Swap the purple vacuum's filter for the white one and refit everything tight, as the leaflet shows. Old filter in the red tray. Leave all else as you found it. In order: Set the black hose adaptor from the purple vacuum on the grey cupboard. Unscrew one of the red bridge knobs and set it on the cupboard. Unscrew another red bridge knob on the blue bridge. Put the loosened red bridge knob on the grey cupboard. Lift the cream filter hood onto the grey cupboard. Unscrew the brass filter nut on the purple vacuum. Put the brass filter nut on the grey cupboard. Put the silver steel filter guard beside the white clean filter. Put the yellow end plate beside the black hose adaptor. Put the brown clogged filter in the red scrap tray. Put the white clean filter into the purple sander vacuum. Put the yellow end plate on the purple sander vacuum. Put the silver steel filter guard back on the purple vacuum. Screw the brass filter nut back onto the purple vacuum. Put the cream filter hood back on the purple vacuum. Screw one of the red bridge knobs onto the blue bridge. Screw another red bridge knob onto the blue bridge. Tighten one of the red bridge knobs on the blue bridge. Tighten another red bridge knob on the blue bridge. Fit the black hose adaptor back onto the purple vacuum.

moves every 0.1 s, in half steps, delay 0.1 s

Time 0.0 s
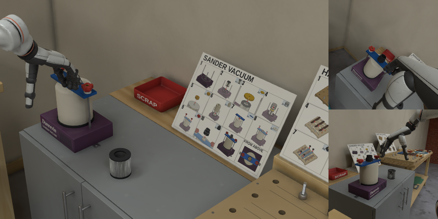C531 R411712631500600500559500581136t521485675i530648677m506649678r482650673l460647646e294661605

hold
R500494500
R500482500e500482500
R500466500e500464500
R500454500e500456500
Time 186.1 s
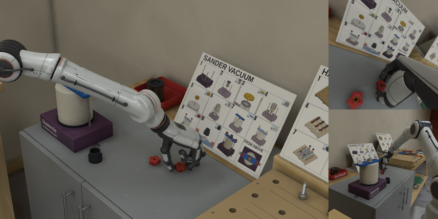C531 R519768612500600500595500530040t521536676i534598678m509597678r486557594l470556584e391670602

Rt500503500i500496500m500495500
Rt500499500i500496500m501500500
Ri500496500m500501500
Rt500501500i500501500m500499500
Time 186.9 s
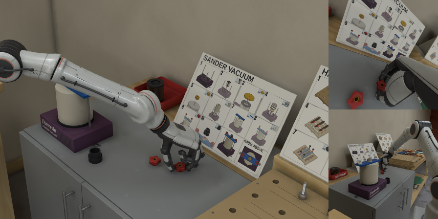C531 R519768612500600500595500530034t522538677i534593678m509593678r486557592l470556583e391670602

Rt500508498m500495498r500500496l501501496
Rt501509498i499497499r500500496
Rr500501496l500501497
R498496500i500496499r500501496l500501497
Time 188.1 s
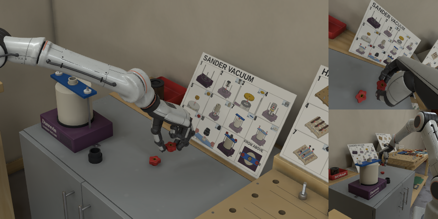C531 R507746618501600500591499542032t522539676i534592678m508593678r486560580l469559572e376657603

R422432540500478502500m500493498
R420436540501480504500
R418436542501480504500
R418440542502478502500
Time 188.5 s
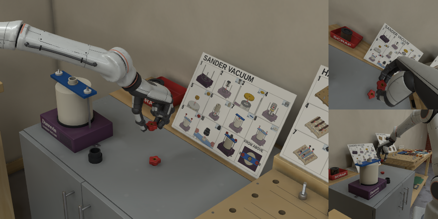C531 R490732626501600500583499555032t522539676i534592678m509593678r486561579l469559572e362648604

R418442544502478502500
R415444545499478504500
R413446545499478504500
R414450543501478504500
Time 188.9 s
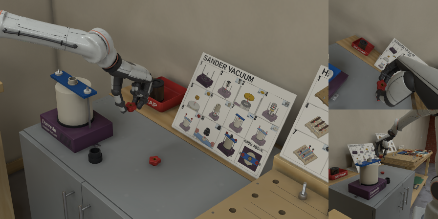C531 R475721634501600500575499566032t522539676i534592678m509593678r486561579l469559572e350644605

R412452543501478504500
R411454545500478502500
R409460548500476502500
R413468545501478504500
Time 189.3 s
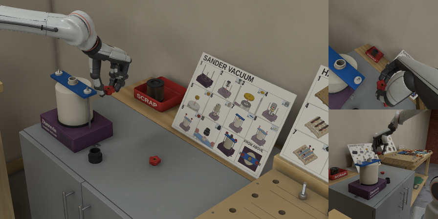C531 R456711643502600500564499577032t522539676i534592678m509593678r486561579l469559572e336641606

R429486537501482504500
R444502529501486504500
R470514516501492504500
R489516505
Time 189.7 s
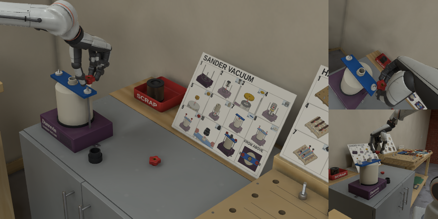C531 R440708651501600500552500585032t522539676i534592678m509593678r486561579l469559572e325640605

R498512502500498502500
hold
hold
hold
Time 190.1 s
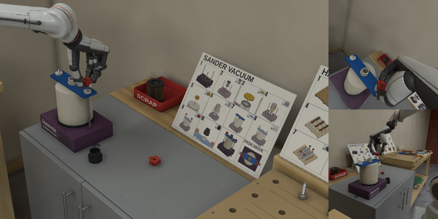C531 R439710652500600500551500586032t522539676i534592678m509593678r486561579l469559572e325640605

hold
hold
R500500498
hold
R500500500
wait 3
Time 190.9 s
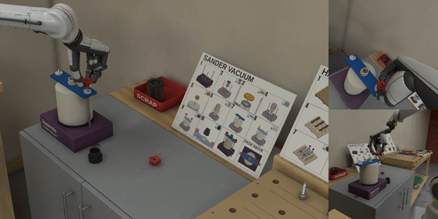C531 R439711652500600500551500586032t522539676i534592678m509593678r486561579l469559572e326640605

R498502500
R498504498
R498506498
R498508500
R498510500
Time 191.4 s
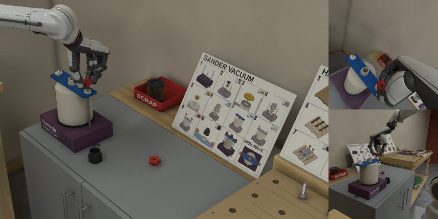C531 R439711652500600500551500586032t522539676i534592678m509593678r486561579l469559572e326640605

R500512500
R500498500
hold
hold
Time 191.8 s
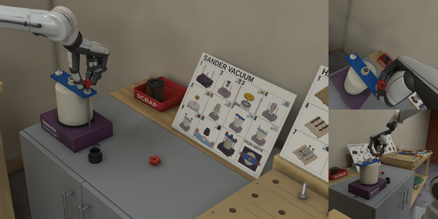C531 R439712652500600500551500586032t522539676i534592678m509592678r486561579l469559572e326640605

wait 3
R500500500
hold
hold
R498502502
R496502499
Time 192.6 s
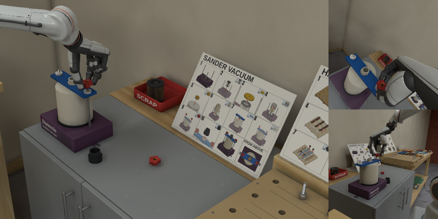C531 R439712652500600500551500586032t522539676i534592678m509592678r486561579l469559572e326640605

R496502497
R499502496
hold
R501502496t500511498
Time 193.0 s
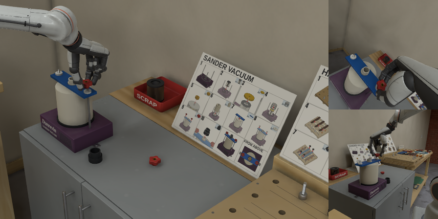C531 R439712652500600500551500586032t522539676i534592678m509592678r486561579l469559572e325640605

R502504498
hold
R502504500
R502504502
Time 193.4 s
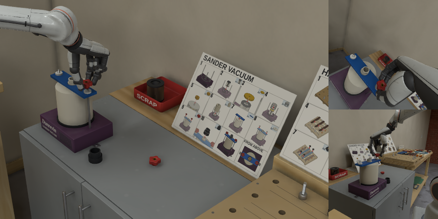C531 R439712652500600500551500586032t521538676i534592678m509592678r486561579l469559572e326640605

hold
R500506500
R498506500
hold
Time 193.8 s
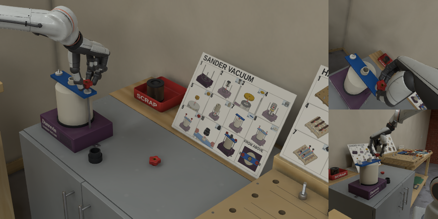C531 R439712652500600500551500586032t521538677i534591678m509592678r486561579l469559572e326640605

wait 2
R498510500
hold
R500510500
R500500500
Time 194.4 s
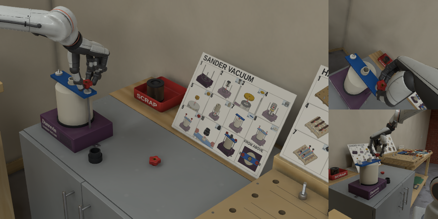C531 R439712652500600500551500586032t521538676i534591677m509592678r486561579l469559572e325640605

hold
hold
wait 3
R498496500
R498492500
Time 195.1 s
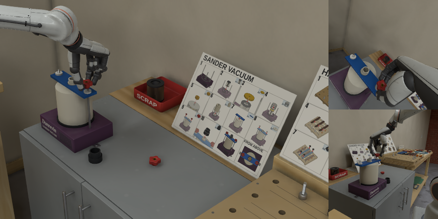C531 R439712652500600500551500586032t521538677i534591678m509592678r486561579l469559572e326640605

R500492500
hold
hold
hold
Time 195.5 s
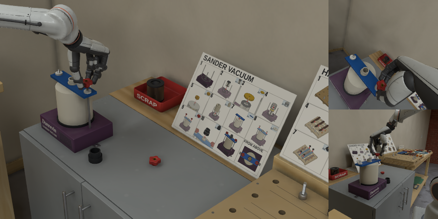C531 R439711652500600500551500586032t521538677i534592678m509592678r486561579l469559572e326640605

hold
R500498500
R502500500
hold
R500504500
R498508500
R498512500
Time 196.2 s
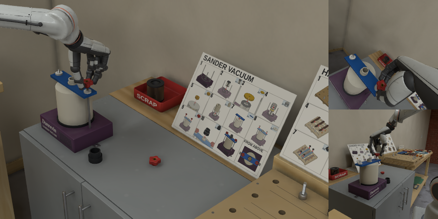C531 R440712652500600500551500586032t521538677i534592678m509592678r486561579l469559572e326640605

R498510500
R498510500
R498506500
hold
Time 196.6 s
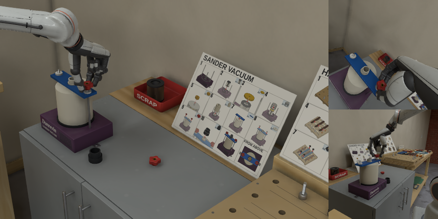C531 R440714652500600500551500586032t521538676i534592678m509592678r486561579l469559572e326640605

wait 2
R498500500t501506499i499497500m500496499
R498502500t500501500i500499500m500499500
R500504502t500499500i500501500m500501500
R501506504t500499500i500502500m500502500
R505506509t500498500i500503500m500503500
